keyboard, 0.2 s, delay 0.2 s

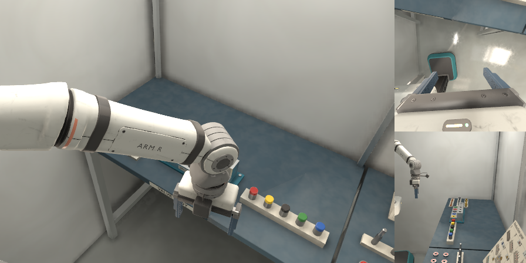R 46 597 371, 0 100 0, 94 0 -33, 110. Base. Camera 850, 3 67 74, 100 -5 0

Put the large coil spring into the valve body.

B 9 0 0.0
